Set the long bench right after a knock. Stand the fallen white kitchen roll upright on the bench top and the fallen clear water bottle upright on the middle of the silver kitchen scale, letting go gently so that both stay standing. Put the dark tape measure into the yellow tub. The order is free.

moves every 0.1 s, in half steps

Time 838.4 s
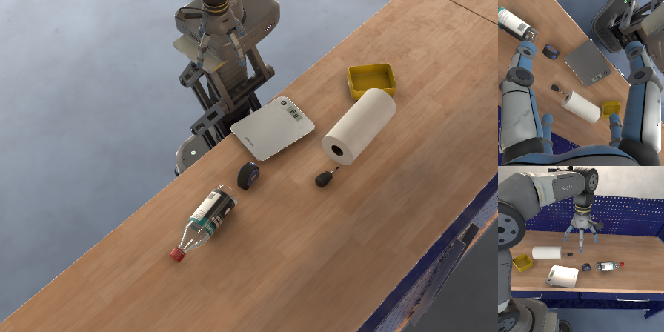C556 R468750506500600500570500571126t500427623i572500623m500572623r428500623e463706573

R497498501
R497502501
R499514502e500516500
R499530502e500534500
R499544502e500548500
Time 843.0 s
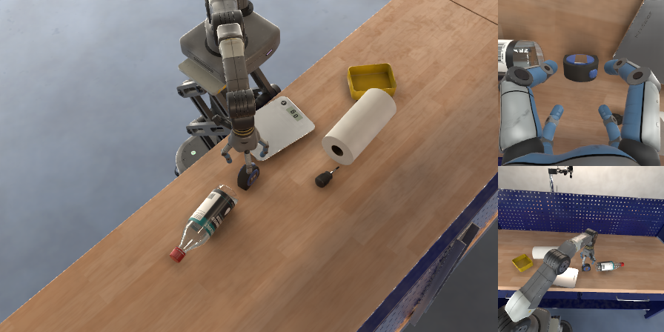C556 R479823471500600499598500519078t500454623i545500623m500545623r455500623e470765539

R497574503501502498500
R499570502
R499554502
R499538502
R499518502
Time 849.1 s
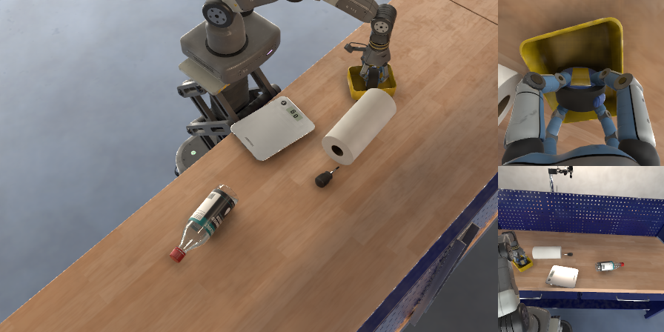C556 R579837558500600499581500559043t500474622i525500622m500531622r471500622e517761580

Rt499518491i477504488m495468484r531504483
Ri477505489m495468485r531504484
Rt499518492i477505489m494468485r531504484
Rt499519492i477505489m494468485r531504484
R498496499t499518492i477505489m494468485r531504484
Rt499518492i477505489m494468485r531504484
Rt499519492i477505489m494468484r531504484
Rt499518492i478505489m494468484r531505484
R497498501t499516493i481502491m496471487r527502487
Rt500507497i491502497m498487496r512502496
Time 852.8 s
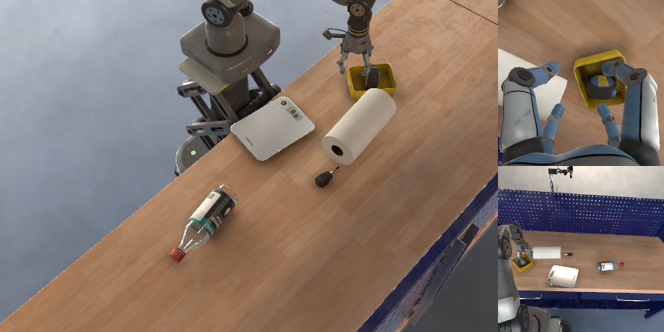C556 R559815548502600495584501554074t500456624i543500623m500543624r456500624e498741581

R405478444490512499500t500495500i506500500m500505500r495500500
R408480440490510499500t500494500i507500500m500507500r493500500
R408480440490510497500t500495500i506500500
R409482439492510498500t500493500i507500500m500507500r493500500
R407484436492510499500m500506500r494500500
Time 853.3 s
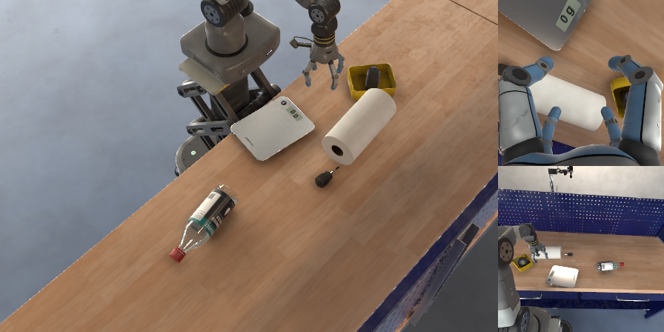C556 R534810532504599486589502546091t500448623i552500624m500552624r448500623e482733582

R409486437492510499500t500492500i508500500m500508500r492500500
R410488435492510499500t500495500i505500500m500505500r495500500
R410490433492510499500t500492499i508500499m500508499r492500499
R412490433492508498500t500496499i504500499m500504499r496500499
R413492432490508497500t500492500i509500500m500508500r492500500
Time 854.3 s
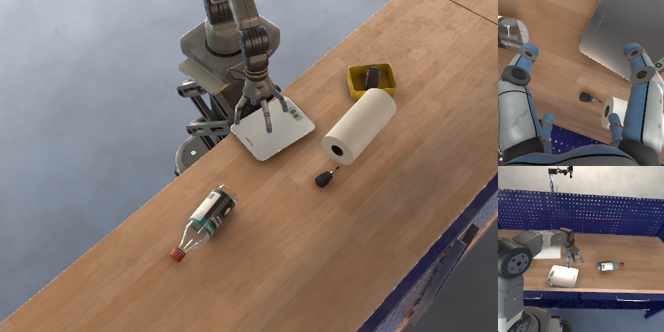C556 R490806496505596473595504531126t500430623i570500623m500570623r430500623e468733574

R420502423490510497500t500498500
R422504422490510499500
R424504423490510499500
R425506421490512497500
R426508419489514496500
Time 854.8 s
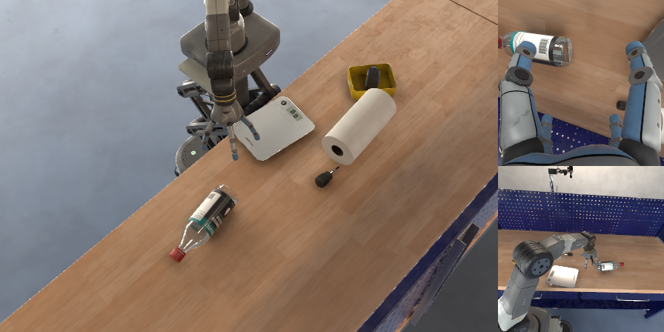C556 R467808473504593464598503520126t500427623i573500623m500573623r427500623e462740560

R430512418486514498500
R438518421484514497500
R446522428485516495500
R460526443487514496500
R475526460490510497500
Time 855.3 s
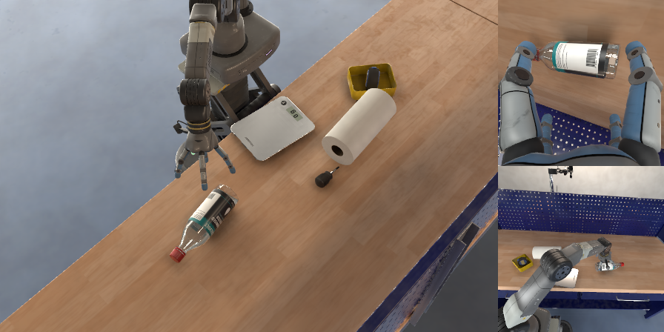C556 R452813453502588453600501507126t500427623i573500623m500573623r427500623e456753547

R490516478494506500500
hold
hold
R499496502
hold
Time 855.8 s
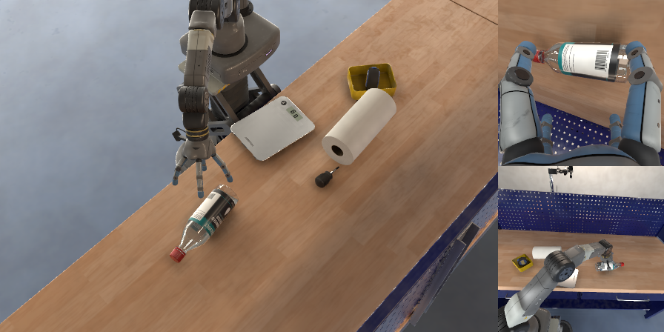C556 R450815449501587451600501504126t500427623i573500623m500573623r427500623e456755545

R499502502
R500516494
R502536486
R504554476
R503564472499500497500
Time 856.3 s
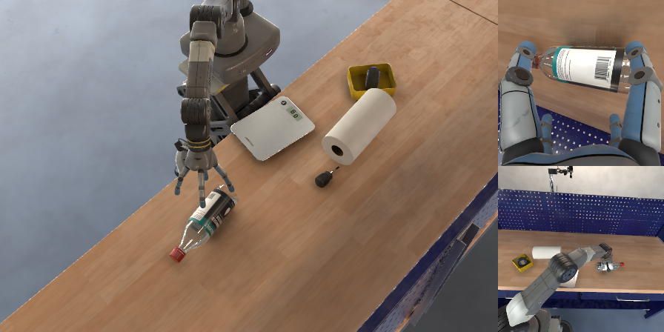C556 R451825445501587451600501504126t500427623i573500623m500573623r427500623e456761541

R503562472
R502556475
R501544479
R499530485t500505500i495500500m500495500r505500500
R498514493t500504502i495500502m500495502r505500502
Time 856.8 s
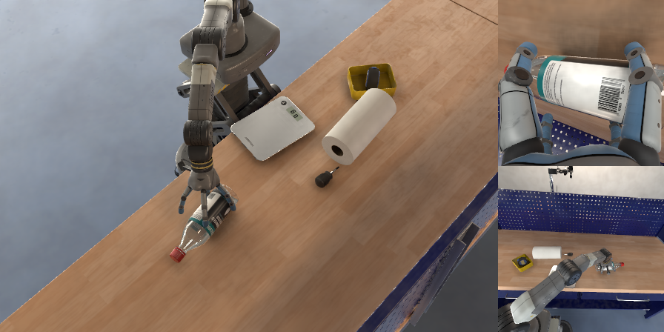C556 R451837439502587451600500504126t500430623i570500624m500570624r430500624e456774535

R498504499t500509503i488500504m500487504r513500504
Rt500501501i498500501m500498501r502500501
R499498504t500506501i489500502m500490502r510500502
Rt500511501i482500502m500482502r518500502
Rt500504498i498500497m500498497r503500497
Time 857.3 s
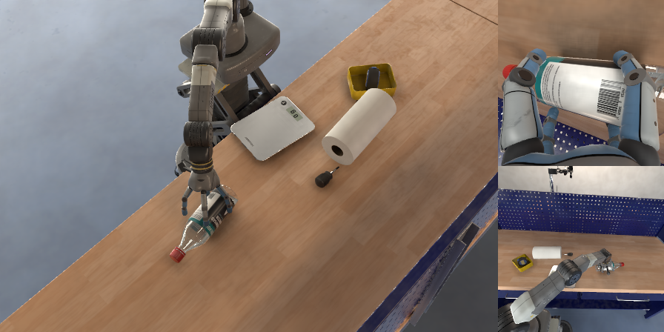C556 R451838439502587451600500504105t500441626i557500627m500560627r446500627e456775534

Rt500505497i511500496m500510496r501500496
Rt500504497i512500497m500511497r499500496
Rt500508499r506500499
Rt500509500r511500500
Rt500508500r512500500
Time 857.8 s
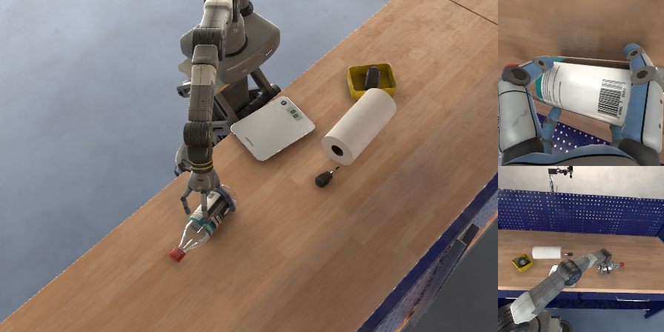C556 R451838439502587451600500504107t500450623i570500623m500571623r451500624e456775534

Rr511500500
Rt500502500r498500500
hold
hold
Rt500501500
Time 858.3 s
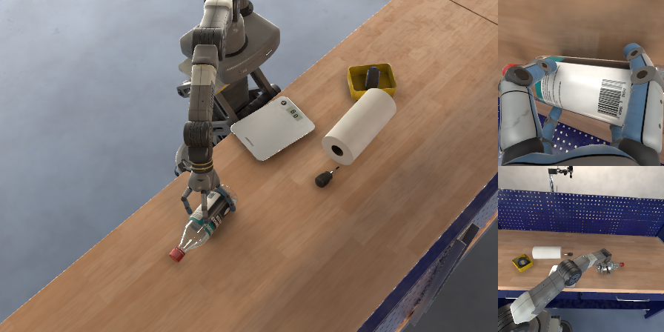C556 R451838439502587451600500504104t500453623i570500623m500571623r451500624e456775534

Rt500492500i496500501m500495501r504500499
Rt500498501i486500504m500486504r513500499
Rt500505500i479500504m500479504r520500497
Rt500502500i491500502m500491502r509500499
Rt500499500i498500500m500499500r506500500
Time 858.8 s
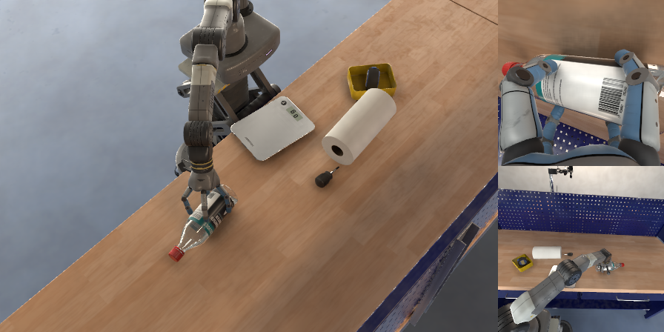C556 R451837439502587450600500505091t500454624i560500626m500558626r456500623e456775535

Rt500497500i496500500m500499500r506500500
Rt500501500i494500501m500497501r508500500
Rt500503500i492500501m500495501r509500499
Rt500504500i491500502m500493501r511500499
Rt500503500i489500502m500492501r512500499
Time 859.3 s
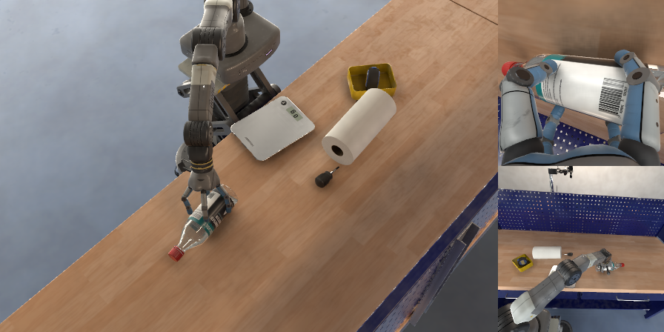C556 R451837439502587450600500505090t500454624i560500626m500558626r457500623e456774535

Rt500503499i488500501m500490501r513500498
Rt500503499i486500501m500489501r514500498
Rt500504499i484500501m500488501r516500497
Rt500504500i483500502m500486501r517500497
Rt500504500i482500502m500485501r518500497
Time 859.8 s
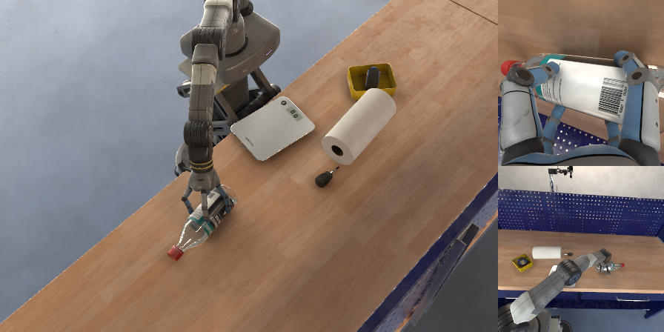C556 R452837439502587450600500505085t500457623i559500626m500556627r459500622e456774535

hold
Ri481500501
Rt500504500r516500497
R499500504502504501500
R501498509502508501500i482500501
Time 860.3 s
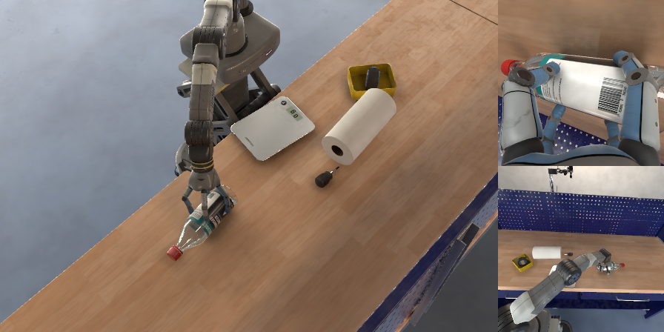C556 R452837440501586450600501503084t500458623i558500626m500555627r459500623e456774535

R505496516503514499500
R511492525503522499500
R515492530503528499500
R520494536503536499500
R520496540503540499500m501487501r513500498
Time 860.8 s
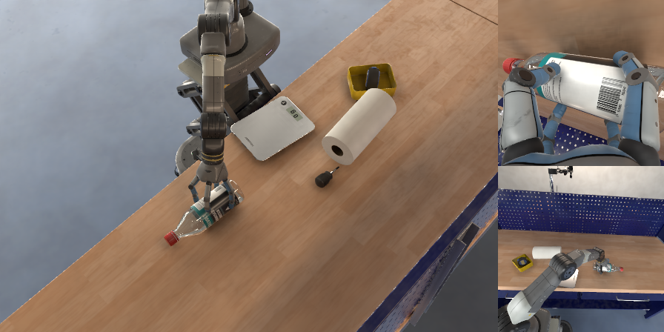C556 R455836446489587451598501478083t500458623i558500626m500555627r461500622e460765538

R521496545503546499500m501487501
R523498545503548499500m501487501
R524498544501546498500m501487501
R521500538501540498500i481500502m501486501
R515502532503534499500m502486501
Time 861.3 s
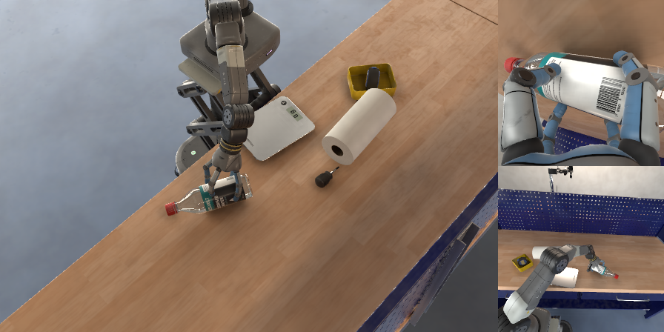C556 R460836457471586459582501443082t500459623i558500626m500554627r462500623e468759542

R510504527503528499500i481500501m502486500
R508504521503522499500m502486501
R506504515503514497500t500501500i490500501m501493501r506500499
Rt500499500i501500500m500501500r501500500
R499502504t500498500i503500500m500502500r498500500
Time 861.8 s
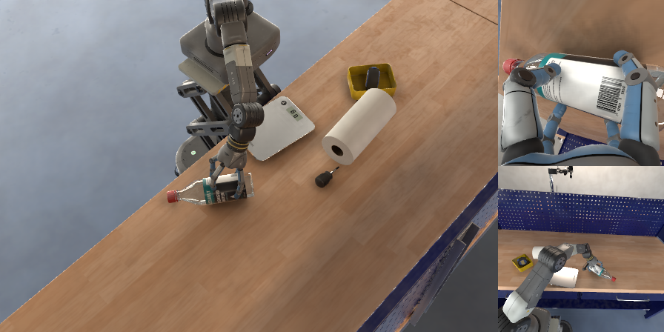C556 R462837460465586463574501432084t500459623i560500626m500556627r461500622e471759543

Rt500495500i504500501m500503501r496500500
Rt500484500i505500500m500506500r484500500
Rt500473500i508500498m500511498r464500499
Rt500478500i507500497m500514495r466500498
Ri506500498m500510496r482500499
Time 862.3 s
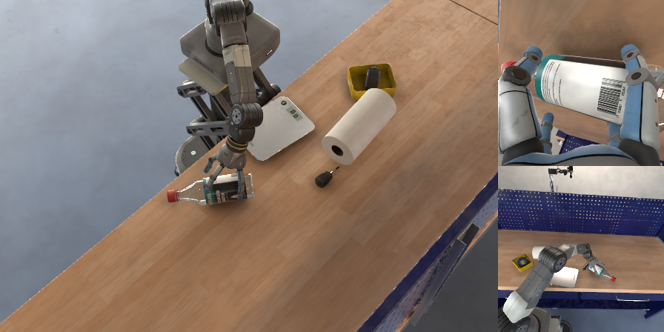C556 R462837461466587464574501432124t500432624i569500625m500569625r427500622e471759543

Rt500495499i504500498r498500499
Ri503500499r503500501
Rr503500501
hold
Ri499500500
Rm500498500
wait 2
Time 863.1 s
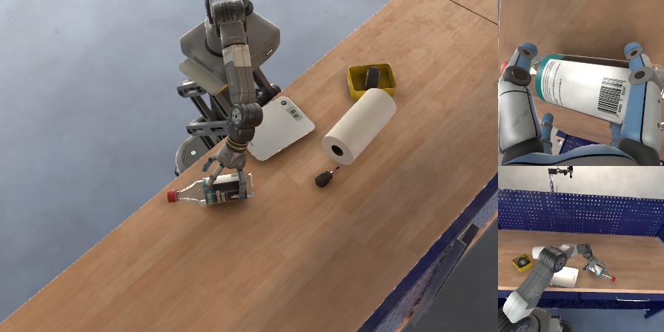C556 R462837461466587464574501432126t500429623i571500624m500571623r429500623e471759543

hold
hold
R499498502
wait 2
R496502501503498490500
R490506499506494481500t500498500i502500500m500502500r498500500
R480512496508490475500
R475516494509488471500
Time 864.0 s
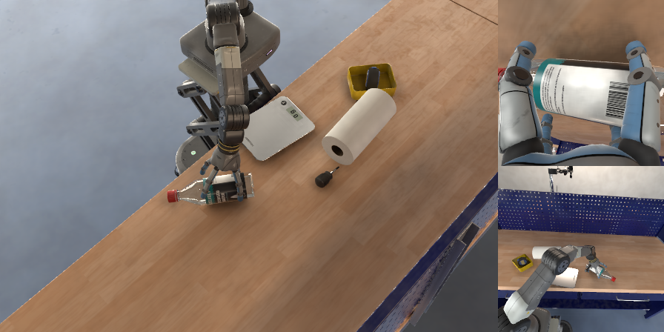C556 R460840460480593468577494436126t500427623i573500623m500573623r427500623e467760542

R475516494510488470500
R478516495509488471500
R485510495507490477500
R490504499506494483500
R496500501
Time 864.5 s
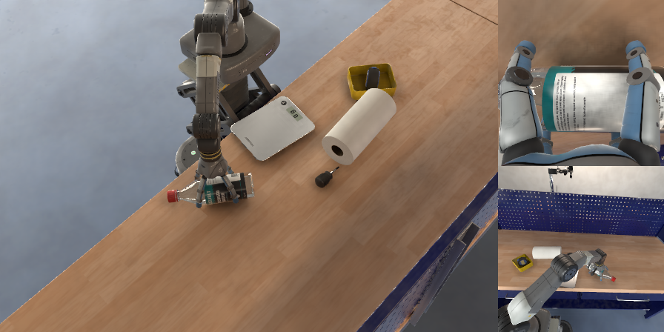C556 R456843459502596474579482441126t500427623i573500623m500573623r427500623e458765538

hold
hold
Rt500505501i494500500m500494500r506500500
Rt500513500i488500500m500488500r512500500
hold
Rt500510499i491500499m500490499r497500499
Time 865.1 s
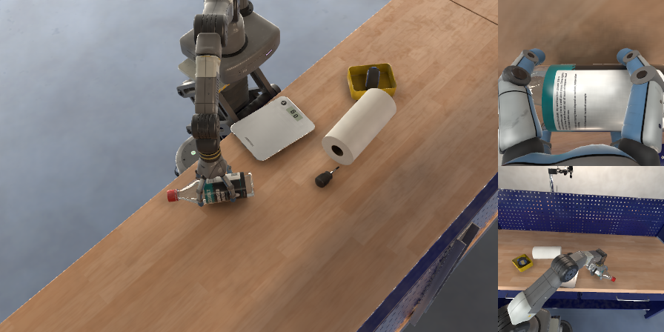C556 R456843458503596474579482441111t500438623i562500624m500562624r436500623e458766538

Rt500506500i490500499m500489500r494500500
Rt500505500i490500499m500494500
R499494502t500500501i497500501m500495501r507500501
R497480501t500504502i486500501m500482501r522500503
R497464501t500512502i474500500m500470499r533500502
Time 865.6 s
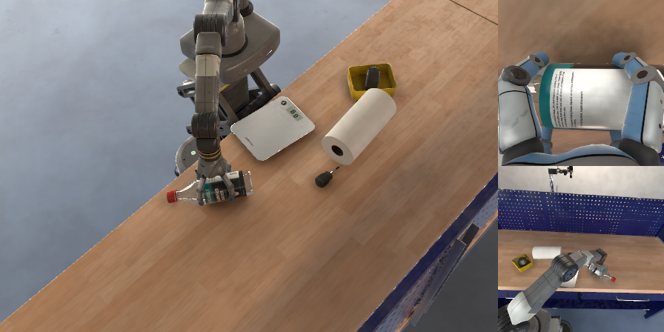C556 R456842459503596474579482441101t500442624i557500623m500557623r438500624e458765538

R499450502t500517501i469500498m500467497r531500500
R501442503t500518500i469500497m500470497r524500500
R499436502r521500500
R499440502m501472497
R499462502i472499497m501472497r521499500
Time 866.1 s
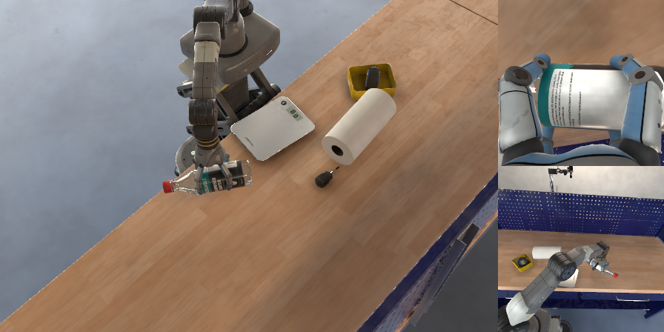C556 R456827458503596474579482441095t500444625i553500624m500553624r445500625e458761541

R499484502i472499498m501472497r521499500
Ri472499498m502472497r521499500
Ri472499498m502472497r521499500
R499494504499498502500i472499497m502472497r521498500
R505484504494496511500i472498497m503472497r521498500
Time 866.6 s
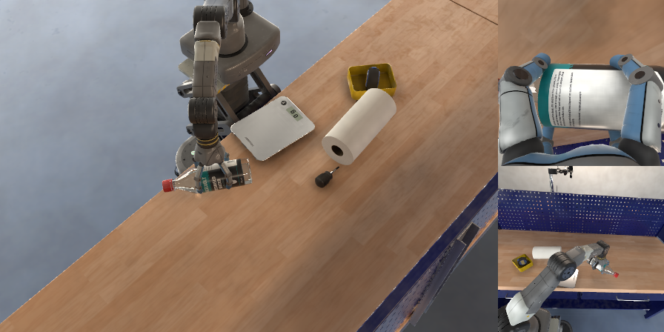C556 R456826458501596473580483442095t500444625i553500624m500553624r445500625e458760541

R515472507490494524500i472498497m503472497r521498500
R525464513484490535500i472498497m503472497r521498500
R534462519482488542500i472498497m503472497r521498500
R543460529481486546500t501516500i472498497m504472497r521497500
R551462538480486548500t501516500i472497497m504472497r521497500
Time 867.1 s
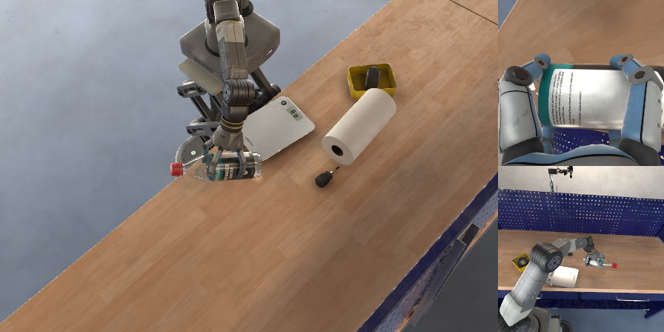C556 R464818462472586458588505452095t500444625i553500624m500553624r445500625e468749550

R555464550478486548500t501516500i472497497m504472497r521497500
R557468563478486548500t501516500i472497497m505472497r521497500
R560472574480486548500t501516500i472497497m505472497r520497500
R562476581480486548500t501516500i471497497m505472497r520497500
R562482588479486546500t501516500i471497497m505472497r520496500
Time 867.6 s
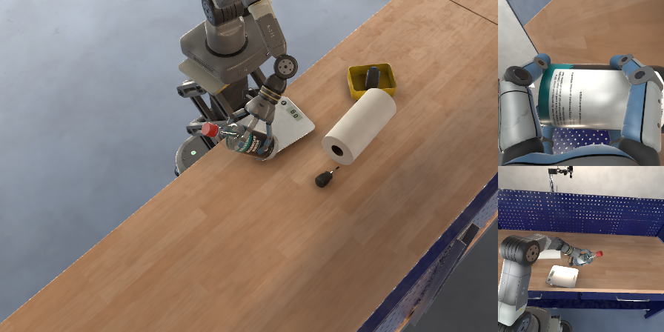C556 R478811478448560439585533459095t500444625i553500624m500553624r445500625e480741564

R560488593479488546500t501516500i471497497m505472497r520496500
R552496591481488546500t501516500i471497497m505472497r520496500
R547502589481488546500t501516500i471497497m506472497r519496500
R538508584481488544500t501516500i470496497m506472497r519496500
R531512578482490542500t501516500i470496497m506472497r519496500
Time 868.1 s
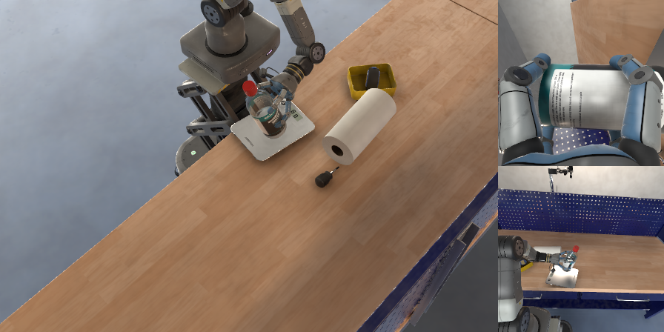C556 R494810504439518422569561460095t500445625i553500624m500553624r445500625e495743572

R524518569483490541500t501516500i470496497m506472497r519496500
R517524558484492537500t501516500i470496497m506473497r519496500
R509530543489494526500t501516500i470496497m506473497r518496500
R505532529495498515500t501517500i470496497m506473497r518496500
R501530517498500508500t501517500i470496497m506473497r518496500
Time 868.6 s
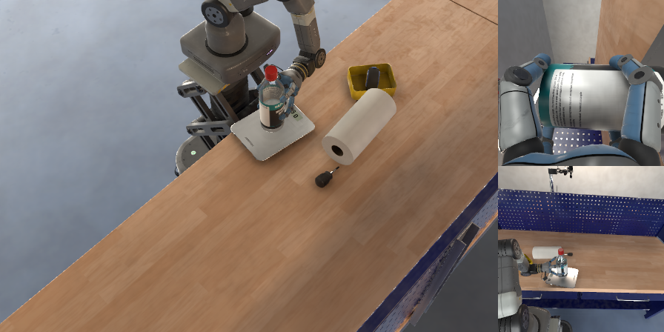C556 R498816516443495418555572457095t500445625i553500624m500553624r445500625e509755574

R498524506t501517500i469496496m507473497r518495500
R496518501t501517500i469496496m507473497r518495500
R496510499t501517500i469496496m507473497r518495500
R496504499t501517500i469496496m507473497r517495500
Rt501517500i471496497m507473497r517495500
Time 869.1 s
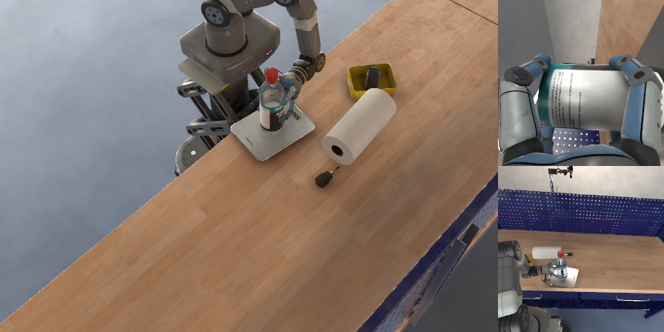C556 R498821516443494418555572457095t500445625i552500624m500553624r445500625e512759573

Rt501517500i471495497m507474497r517495500
Rt501517500i472495497m507474497r517495500
R498498499500500500500t501517499i472495497m507474497r517495500
Rt501517499i472495497m507474497r517495500
Rt501517500i470495497m508474498r517495501
